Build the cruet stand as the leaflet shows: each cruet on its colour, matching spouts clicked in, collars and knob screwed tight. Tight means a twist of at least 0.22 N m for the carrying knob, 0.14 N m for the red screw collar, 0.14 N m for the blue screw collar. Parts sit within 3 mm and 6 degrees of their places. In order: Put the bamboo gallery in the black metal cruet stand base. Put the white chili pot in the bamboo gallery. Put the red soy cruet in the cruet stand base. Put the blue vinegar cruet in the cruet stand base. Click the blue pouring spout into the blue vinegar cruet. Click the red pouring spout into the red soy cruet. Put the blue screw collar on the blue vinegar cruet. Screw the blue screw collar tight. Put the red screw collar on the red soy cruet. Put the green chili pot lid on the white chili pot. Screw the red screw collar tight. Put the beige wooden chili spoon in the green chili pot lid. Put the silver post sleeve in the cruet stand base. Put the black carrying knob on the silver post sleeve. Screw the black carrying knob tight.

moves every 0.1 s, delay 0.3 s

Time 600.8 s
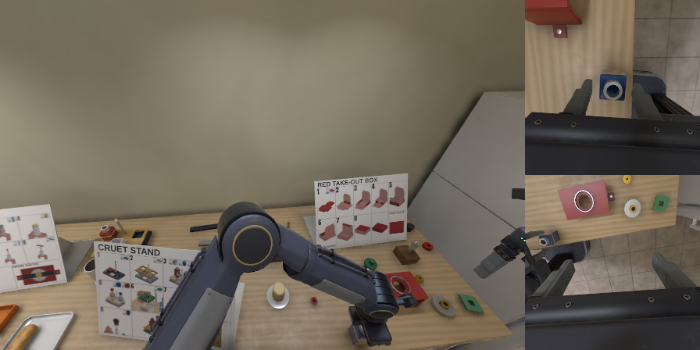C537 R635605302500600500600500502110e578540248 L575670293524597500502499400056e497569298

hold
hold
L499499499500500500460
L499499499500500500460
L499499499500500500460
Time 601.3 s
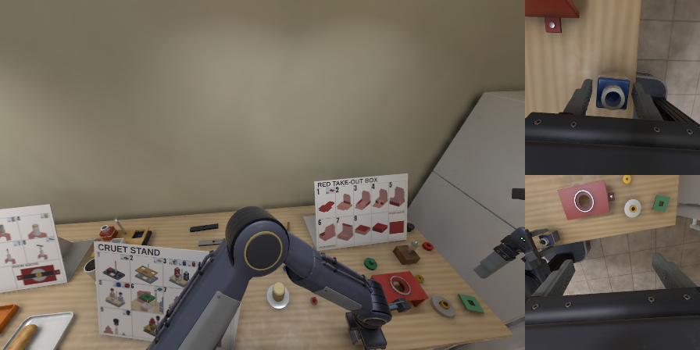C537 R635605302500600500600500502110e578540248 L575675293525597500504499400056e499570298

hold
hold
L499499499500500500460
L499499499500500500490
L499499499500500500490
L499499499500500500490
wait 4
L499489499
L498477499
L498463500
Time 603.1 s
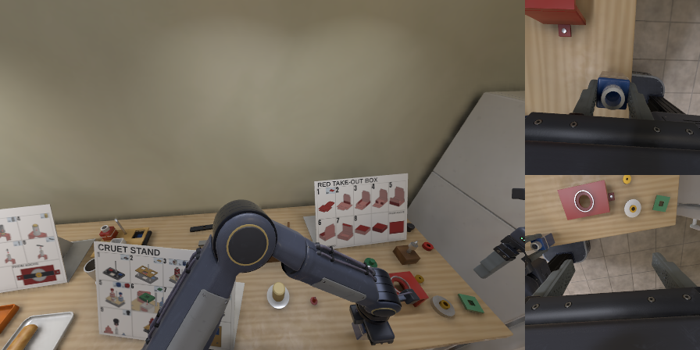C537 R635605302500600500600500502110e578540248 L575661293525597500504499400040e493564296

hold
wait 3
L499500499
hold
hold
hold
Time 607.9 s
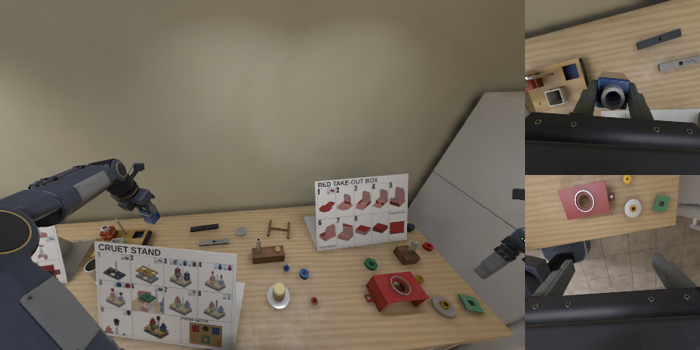C537 R635605302500600500600500502110e579540248 L393633371502596529598504481040e413553281

L460530508501487501500
L471541505501487501500
L484546501501490501500
L494544500501493500500
L499534499501496500500
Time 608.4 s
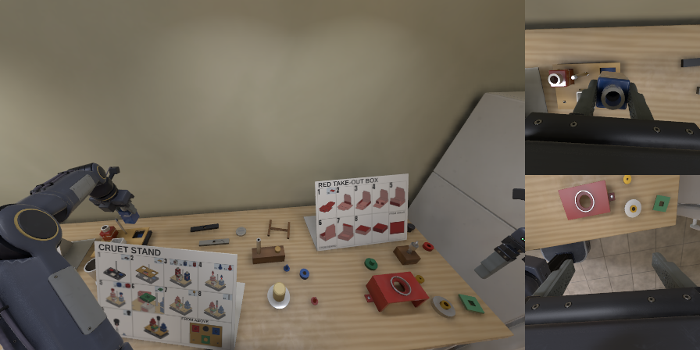C537 R636605302500600500600500502110e579540248 L368643376494596529600505503040e406564291

L501521499
L501509499
hold
hold
hold
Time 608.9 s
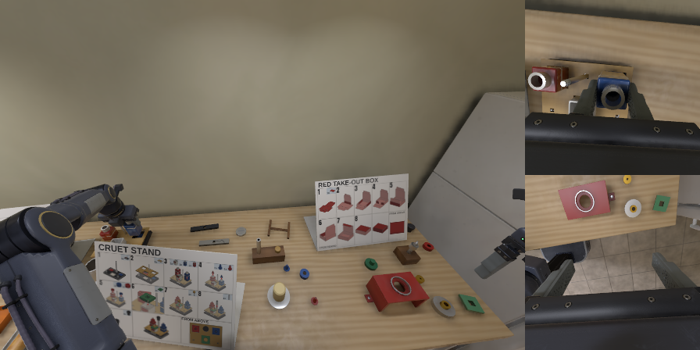C537 R636605301500600500600500502110e579540247 L365662377491595530599505512040e402572296

hold
L501498499
L502498499
L502498499
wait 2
L501501499501499500500
L502504499
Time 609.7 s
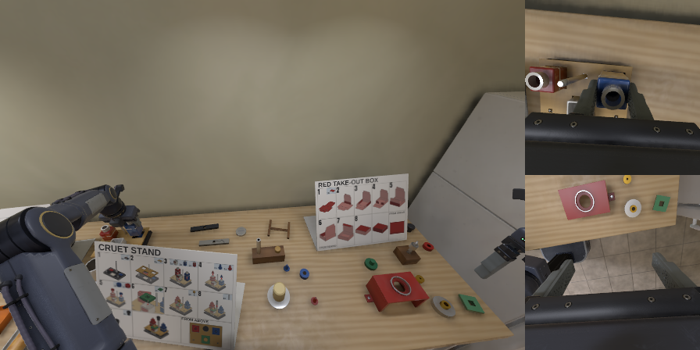C537 R635605302500600500600500502110e579540247 L365662377491595529599505512040e403572296

L501504498
L501503498501500500500
L501502498
L502500498
L502499498
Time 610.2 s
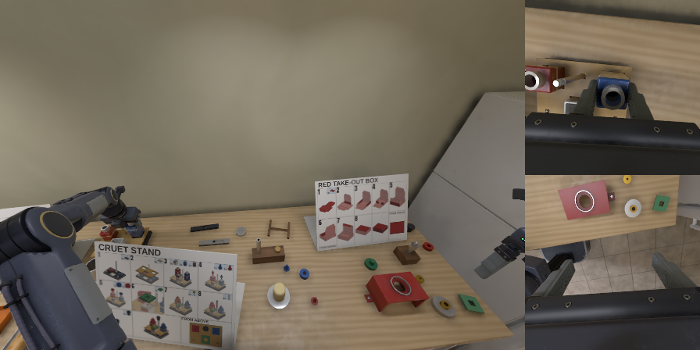C537 R635605302500600500600500502110e579540247 L366663377491595530599505513040e402572296

L502499497
L502500498
L501501499499500500500
L499504501497500496500
L496506502495500493500
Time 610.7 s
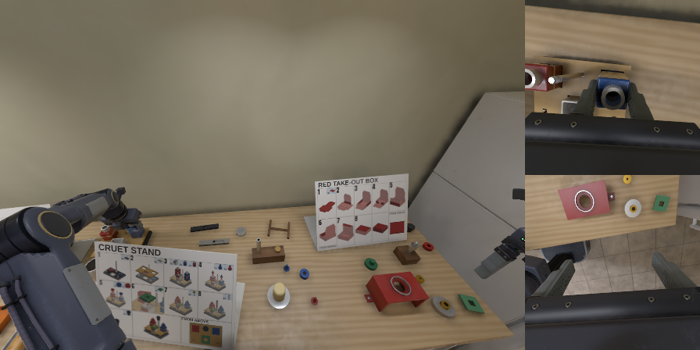C537 R635605302500600500600500502110e579540247 L366664376491595531599505513040e402571296

L497505501496500495500
hold
hold
L500498499
hold
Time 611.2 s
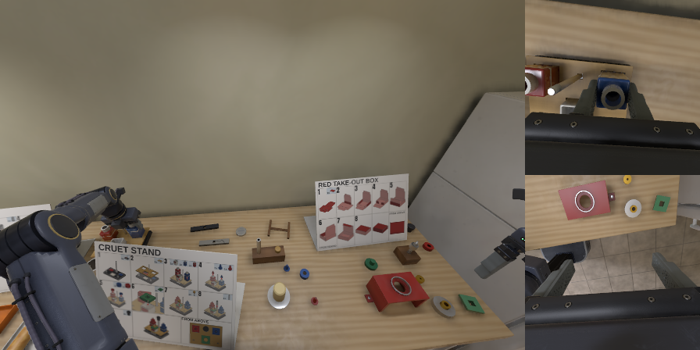C537 R636605302500600500600500502110e579540247 L366667377497597525599499513040e401577299

L500502499
L501506499
L501509499
L500509499
L500506499
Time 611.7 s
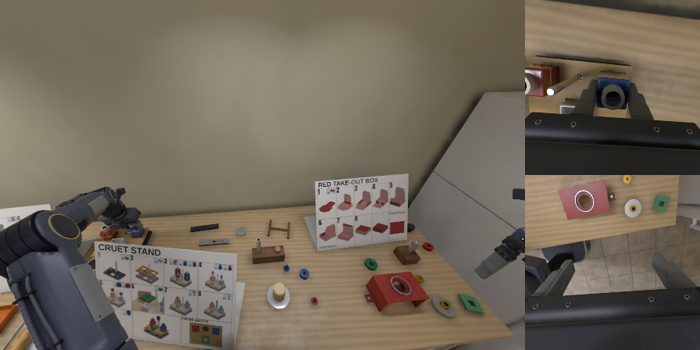C537 R636605302500600500600500502110e579540247 L365667377497597526599500513040e400577299

L500502499
hold
hold
hold
L500499499500500500515
hold
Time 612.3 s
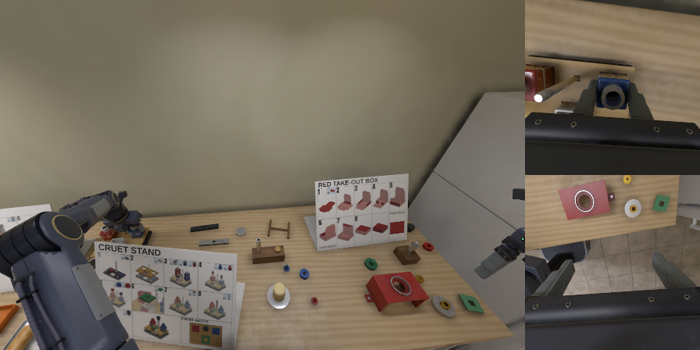C537 R635605302500600500600500502110e579540247 L365671377497597526599500513040e400579300

hold
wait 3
L501497499
L501488499
L501475499
L502460499
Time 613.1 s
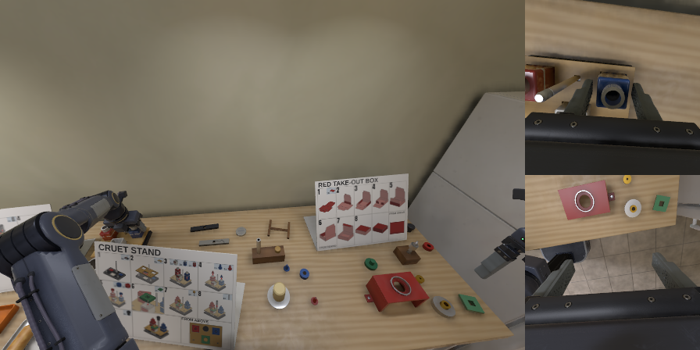C537 R635605302500600500600500502110e579540247 L365671377497597526599500513055e400578300

L506452498499500499500
L519454495498500499500
L534463492497500500474
L546478490497500500500
L552490489
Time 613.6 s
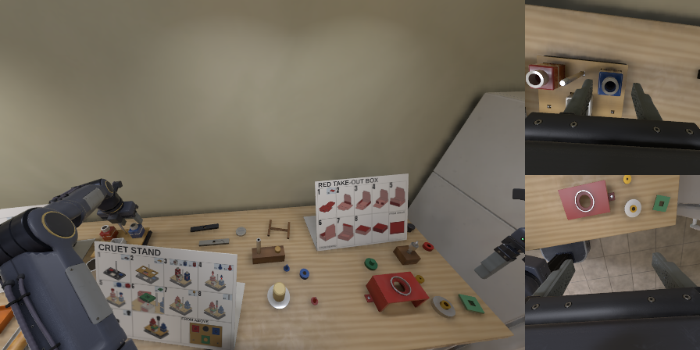C537 R636605302500600500600500502110e579540248 L367656377498597525599499513055e403572297

L553498488498500499500
L553499487497500499500
L554500488
L555499488498500500500
L555499487497500500500
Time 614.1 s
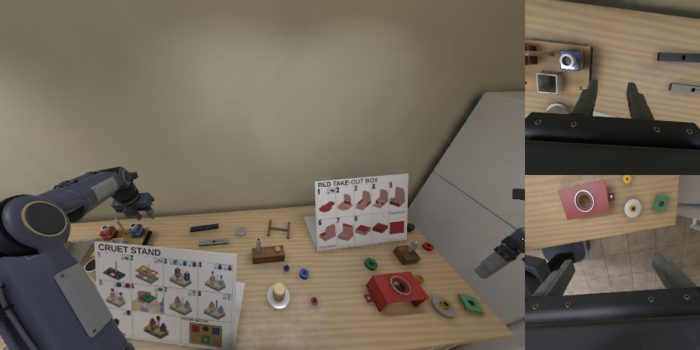C537 R635605302500600500600500502110e579540248 L391645372498598521599499513033e413558290

L554499488
L554500488498501499500
L555500488498501499500
L554500488497500499500
L554500487e513497504
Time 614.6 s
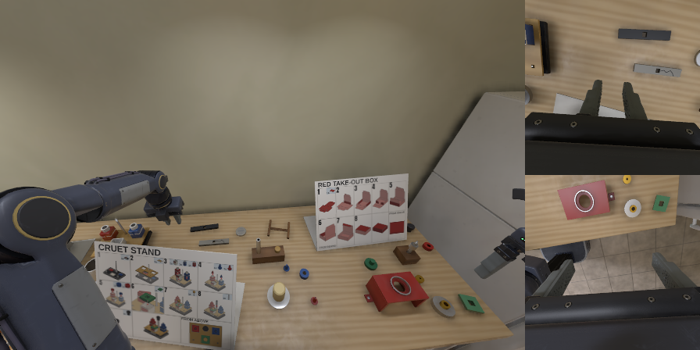C537 R635605302500600500600500502110e579540248 L423645366498599517599500513029e425550287

L553500487498500499500
L552499488498500499500
L553500488498500500500
L553500488498500500500
L554500488498501499500
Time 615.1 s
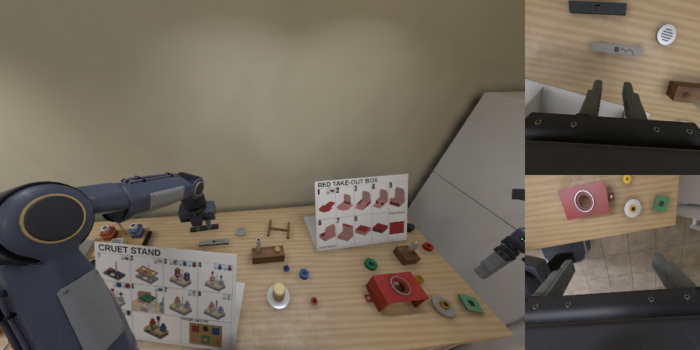C537 R635606302500600500600500502110e579540248 L450646360499599513599499513029e431549288

L555499488498501499500
L553499488498500499500
L553500488498500499500
L552500488498500500500
L553500487498500500500
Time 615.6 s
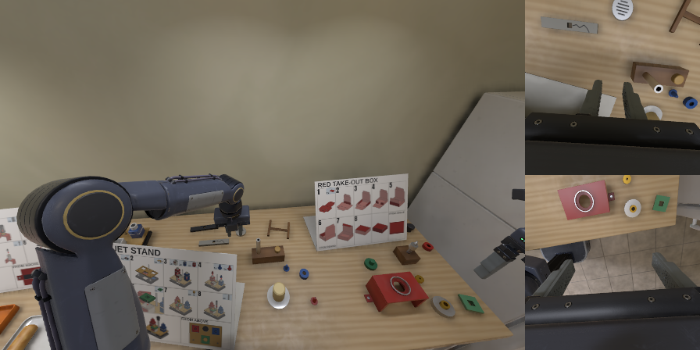C537 R635606302500600500600500502110e579540248 L480646355499600509599500512029e443549292

L552504487498500499500
L551511487498500499500
L543524489497500499500
L534536492497501499500
L521546494498501499500
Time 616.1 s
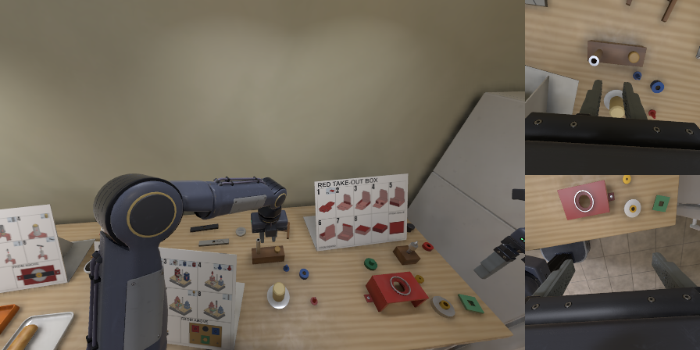C537 R635606302500600500600500502110e578540248 L509647349500600505599500513029e460552297

L511548496498500499500
L503540497
L500531498
L498516499
hold
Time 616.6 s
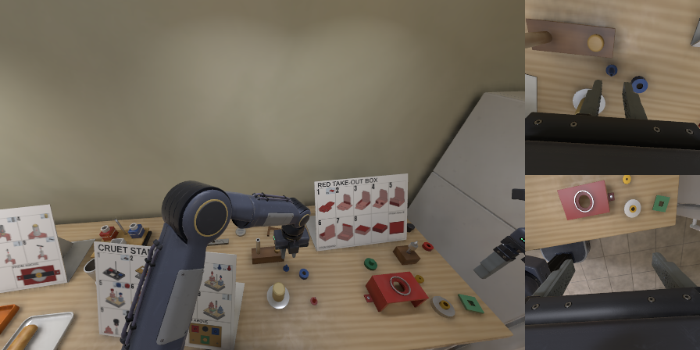C537 R635606302500600500600500502110e578540247 L526667345500600500599500512029e475563306

L499499499
hold
hold
hold
L498500499
L497500499
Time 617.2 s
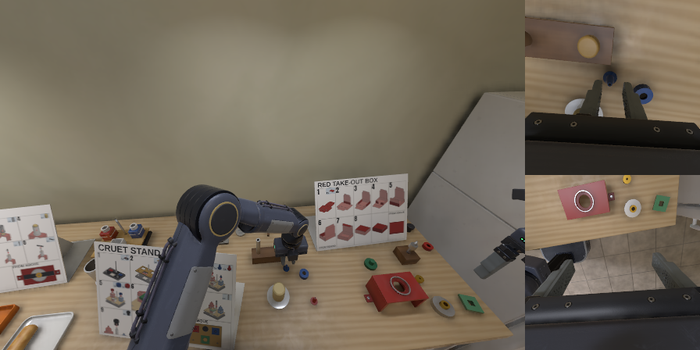C537 R635606302500600500600500502110e578540247 L526675345501600500599499512029e477567309

hold
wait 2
L499510498
L498520496501501500500
L498521497e504511507
L499516498
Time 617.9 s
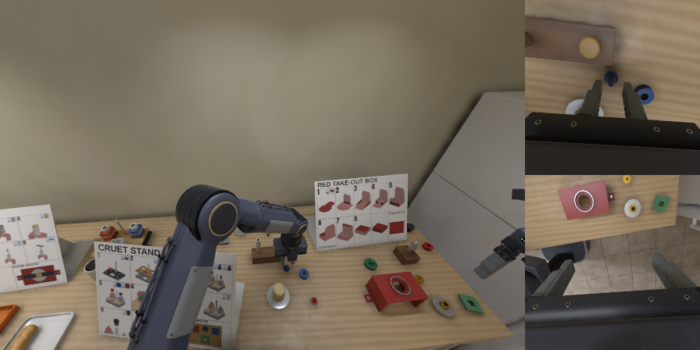C537 R635606302500600500600500502110e578540247 L526676345501600500599499512029e478567309

L499509499
hold
hold
L499499499500500500471
hold
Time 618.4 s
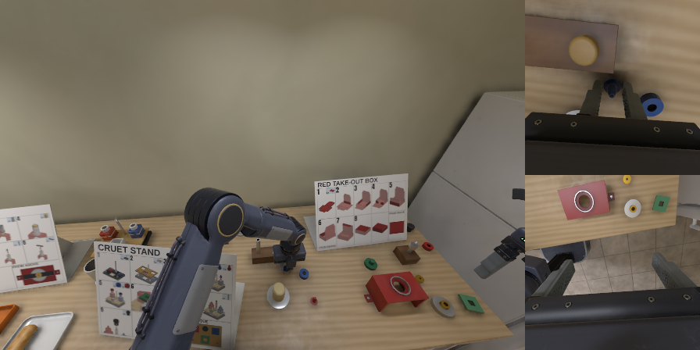C537 R635605302500600500600500502110e578540247 L525684344501600501599499511029e479571312

hold
hold
hold
hold
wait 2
L499489499
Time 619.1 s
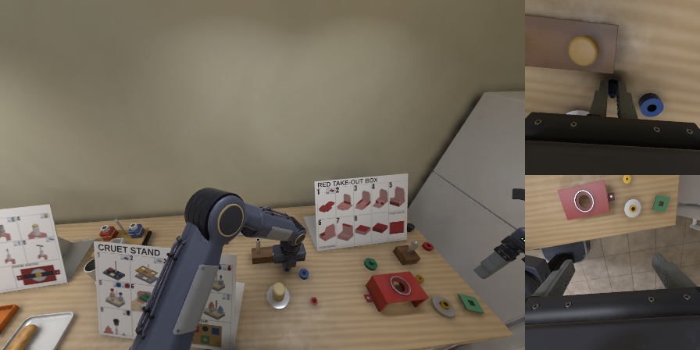C537 R635605302500600500600500502110e578540247 L525684344500600501599500512012e479571312

L499478499
L499465499
L500458499
L500461499
L499473499
L499485499
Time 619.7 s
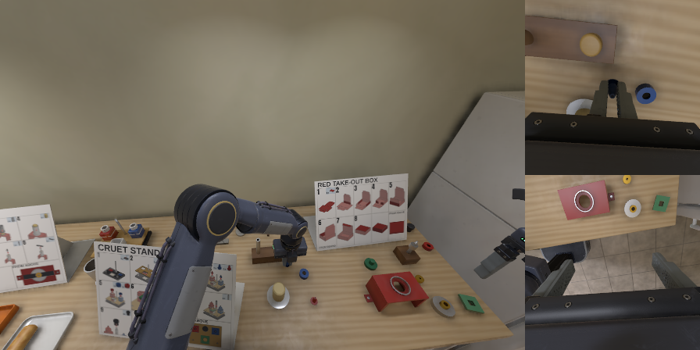C537 R635605302500600500600500502110e578540247 L525673344501600501599499511012e477566309

hold
hold
hold
L498488500
L496475500
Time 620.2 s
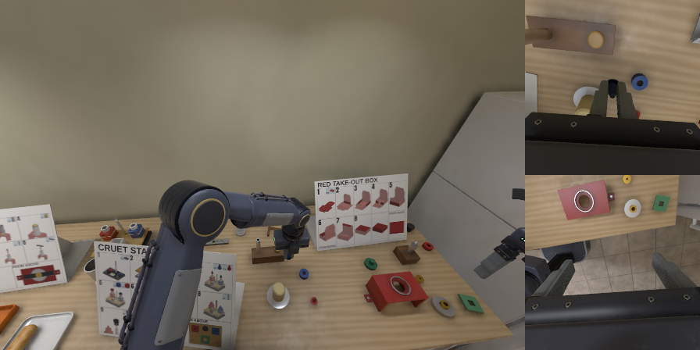C537 R635605302500600500600500502110e578540248 L525663344500600500599500512012e473561305

L488463501501500499500
L478457503
L465465506501500499500
L454477509
L448490510501500499500
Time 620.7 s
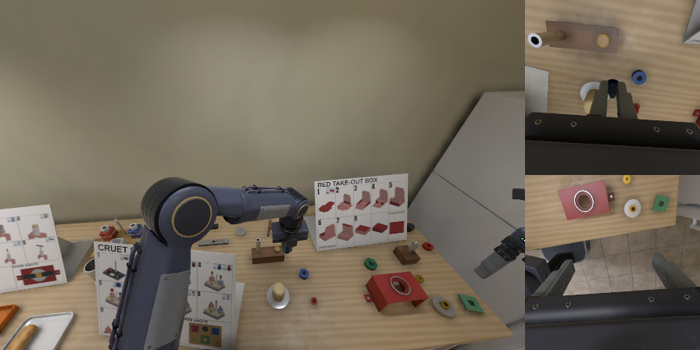C537 R635605302500600500600500502110e578540247 L520649345501600502599498511012e466554300

L446496511
L446499511
L445500511
L447500510501500500500
L445500510
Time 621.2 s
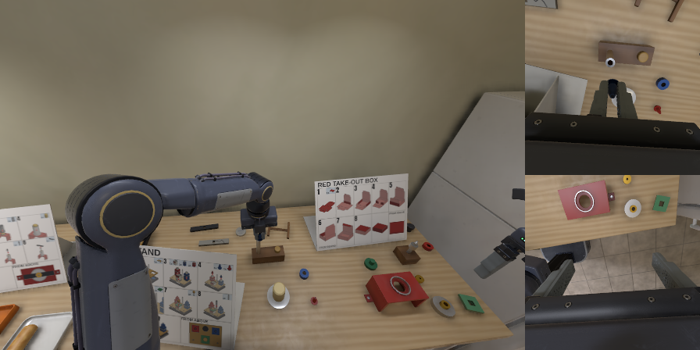C537 R635605302500600500600500502110e579540248 L496643350503600503599497511012e451550295

L445500510501500499500
L446500510
L445499510501499499500
L447499510
L446499511501500500500
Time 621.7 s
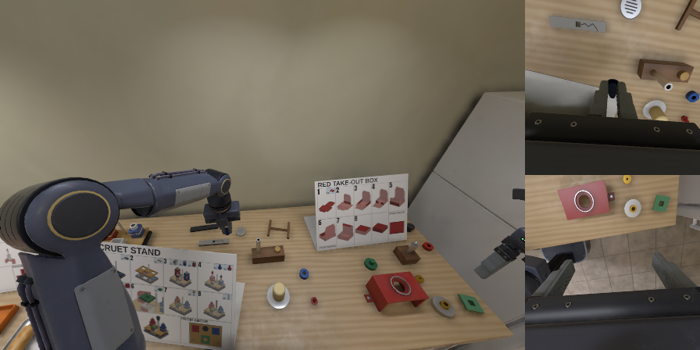C537 R635605302500600500600500502110e579540248 L464643357504600504599495511012e435549290

L446500512501500500500
L447500512502500500500
L446499511
L445499510501500500500e480510503
L446500510501500499500e480512505
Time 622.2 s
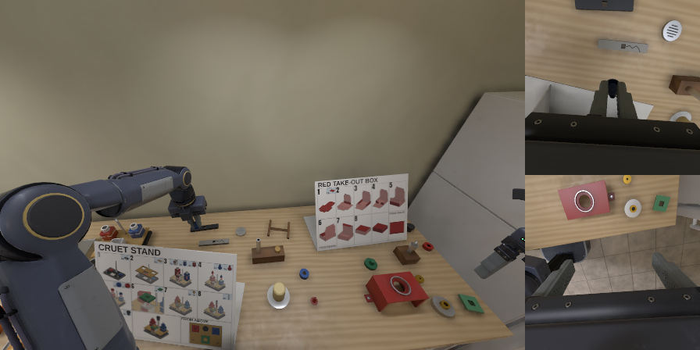C537 R635605302500600500600500502110e579540248 L435643363505600506599494512012e425551289

L446500509
L447499509
L448499510501500500500
L446500511
L445500511501500500500
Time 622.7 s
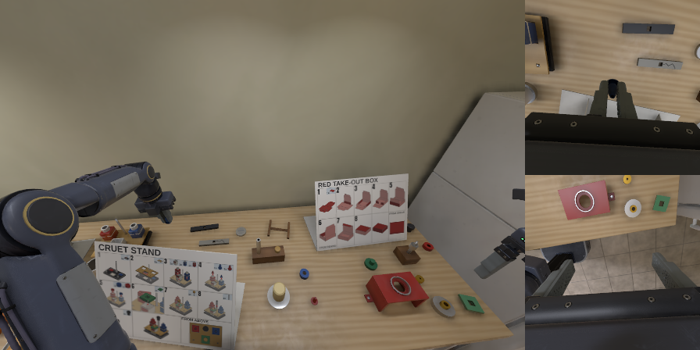C537 R635605302500600500600500502110e579540248 L406643368506600507599493511012e416557292

L446500512502499499500
L447501512
L449505511501500500500
L464519508
L479532505501500500500
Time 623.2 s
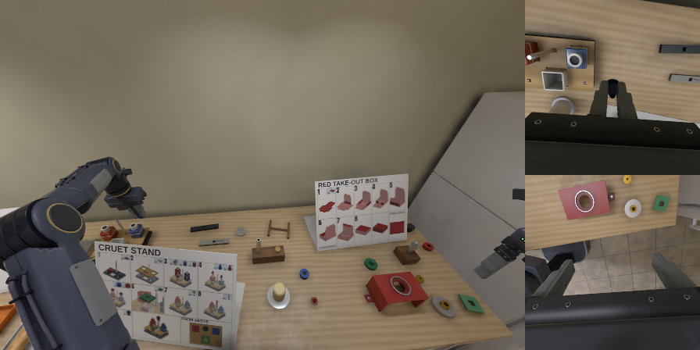C537 R635605302500600500600500502110e579540248 L379643374508599509599491512012e408568298

L491529502
L497518499
L501508499
L501502499
hold
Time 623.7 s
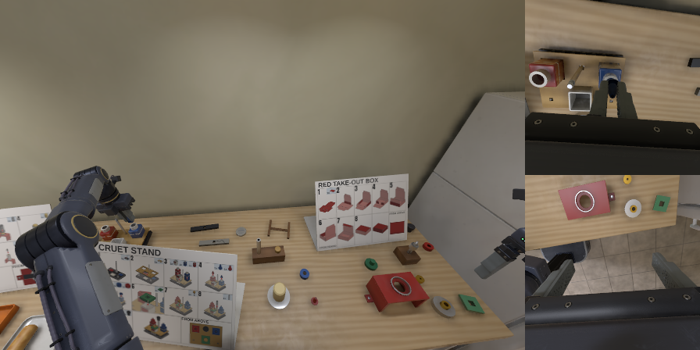C537 R636605301500600500600500502110e579540247 L365656377509599510599490511012e401585305

hold
hold
hold
L502499499
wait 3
L500501497501500500500
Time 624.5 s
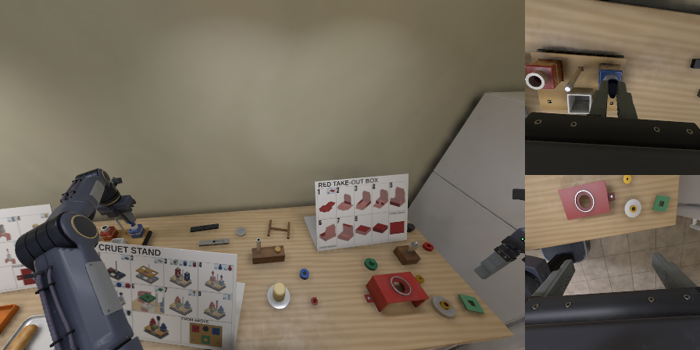C537 R636605301500600500600500502110e579540247 L366657377508599510599490511012e401584305

L500503495
L500503496501500500500
L500503498
L499502498
L499501498
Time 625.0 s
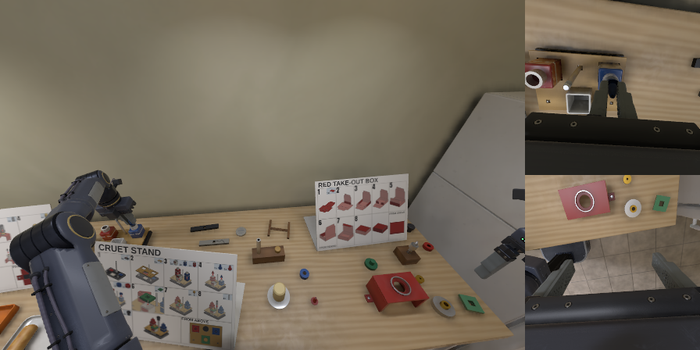C537 R635605302500600500600500502110e579540247 L366658376508599511599490511012e401583304

L499500497
L499500497
L499500498
L500501499499500501500
L502503500495500505500
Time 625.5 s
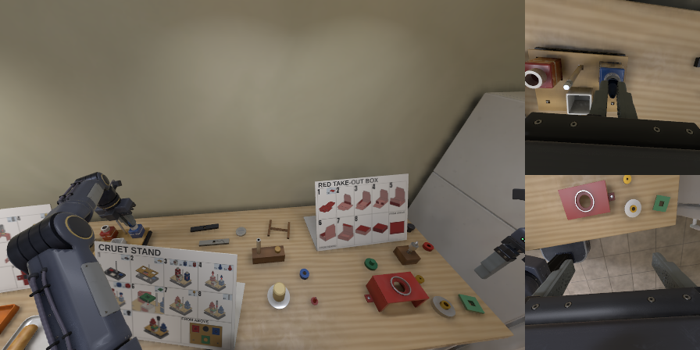C537 R635605302500600500600500502110e579540247 L365659376508599511599490511012e400583304

L503504501491500508500
L502502501493500506500
hold
hold
L500500499
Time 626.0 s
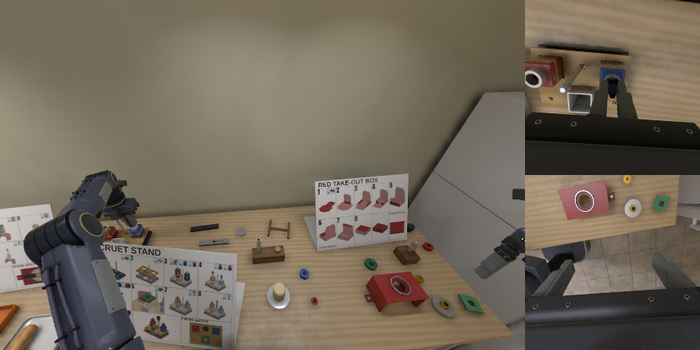C537 R635605302500600500600500502110e579540247 L366660376501600503599499512012e403585307

L500502499
L500504499
L500505499
hold
L500504499
